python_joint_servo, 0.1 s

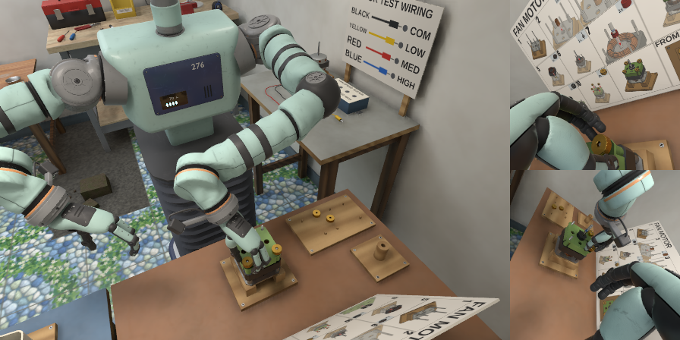R joints 42 86 -27 121 121 -70 3, 423 -254 212, 0 0 -100, 51 86 0, 65, tips 12 1 104, 20 78 105, 5 79 105. L joints 95 17 -84 84 98 -121 163, 508 -36 123, 0 -1 -100, -82 -57 0, 27, tips 13 -20 105, 20 -59 106, 6 -59 106. Torso joints 245. Base. Camera 833 -146 664, -69 30 -66, 43 90 -5
right.servo_j([0.729, 1.498, -0.468, 2.118, 2.120, -1.225, 0.051])
right.gripper.move(0.065)
right.move_thumb(0.012, 0.001, 0.104)
right.move_index(0.020, 0.078, 0.105)
right.move_middle(0.005, 0.079, 0.105)
left.servo_j([1.654, 0.305, -1.474, 1.473, 1.714, -2.103, 2.846])
left.gripper.move(0.027)
left.move_thumb(0.013, -0.020, 0.105)
left.move_index(0.020, -0.059, 0.106)
left.move_middle(0.006, -0.059, 0.106)
torso.move(0.245)
base.move(0.000, 0.000, 0.000)

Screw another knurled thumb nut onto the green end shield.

right.servo_j([0.730, 1.497, -0.468, 2.119, 2.119, -1.225, 0.053])
right.move_index(0.020, 0.079, 0.105)
right.move_middle(0.005, 0.078, 0.105)
left.servo_j([1.661, 0.297, -1.479, 1.463, 1.731, -2.116, 2.855])
